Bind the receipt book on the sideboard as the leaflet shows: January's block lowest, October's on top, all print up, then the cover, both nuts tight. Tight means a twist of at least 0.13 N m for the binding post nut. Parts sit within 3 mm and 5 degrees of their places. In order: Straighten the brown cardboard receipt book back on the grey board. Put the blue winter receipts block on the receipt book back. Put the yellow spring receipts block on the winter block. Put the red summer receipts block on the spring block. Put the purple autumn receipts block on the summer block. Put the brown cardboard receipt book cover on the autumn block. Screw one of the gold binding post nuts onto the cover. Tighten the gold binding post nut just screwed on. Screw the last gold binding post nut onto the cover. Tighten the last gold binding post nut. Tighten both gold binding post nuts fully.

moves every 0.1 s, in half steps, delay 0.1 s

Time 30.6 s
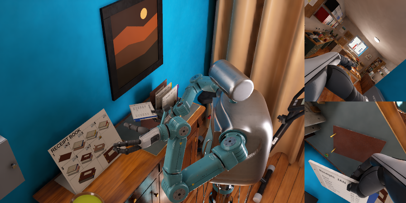C536 R494792616409496542492599492001t515535624i520551625m503551624e569763657 L468683448403500525525500597096t515512623i521394624m504394625e516754444

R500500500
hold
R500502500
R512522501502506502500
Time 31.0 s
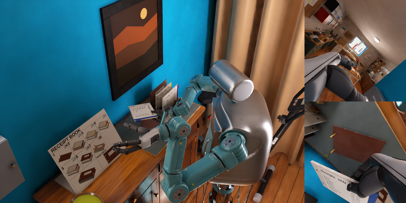C536 R494792616409496542492599492001t515535624i520551625m503551624e569763657 L468683448403500525525500597096t515512623i521394624m504394625e516754444

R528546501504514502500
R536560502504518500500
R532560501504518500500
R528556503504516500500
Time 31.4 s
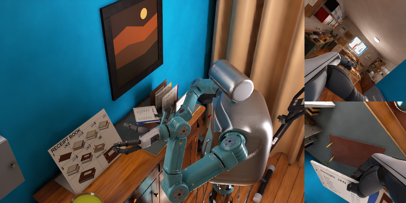C536 R500804616415495552491599495001t515535624i520551625m503551624e570770653 L468683448403500525525500597096t515512623i521394624m504394625e516754444

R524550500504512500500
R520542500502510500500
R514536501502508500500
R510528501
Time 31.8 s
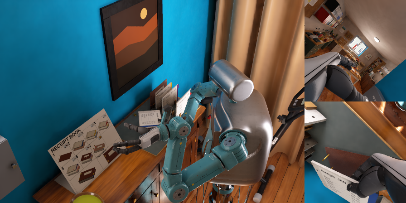C536 R504813617419493558490600498001t515535624i520551625m503551624e571776649 L468683448403500525525500597096t515512623i521394624m504394625e516754444

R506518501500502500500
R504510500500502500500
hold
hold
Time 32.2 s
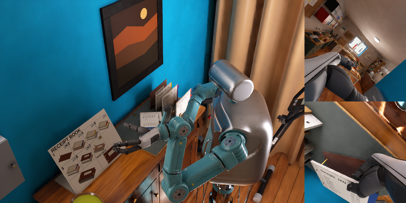C536 R505816617420494560490600498001t515535624i520551625m503551624e571777648 L468683448403500525525500597096t515512623i521394624m504394625e516754444

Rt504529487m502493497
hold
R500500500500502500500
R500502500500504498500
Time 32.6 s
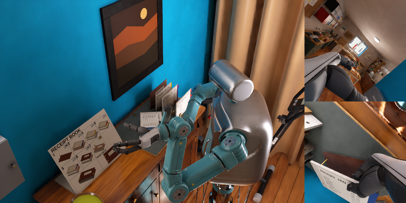C536 R505816617420494560491600498001t515535624i520551625m504551625e571777648 L468683448403500525525500597096t515512623i521394624m504394625e516754444

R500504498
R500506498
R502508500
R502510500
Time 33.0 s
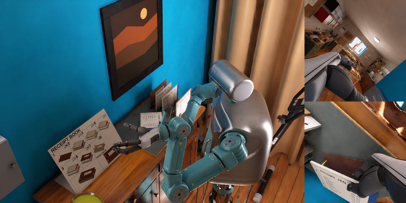C536 R506817617421495561492600498001t515535624i520551625m504551625e571778648 L468683448403500525525500597096t515512623i521394624m504394625e516754444

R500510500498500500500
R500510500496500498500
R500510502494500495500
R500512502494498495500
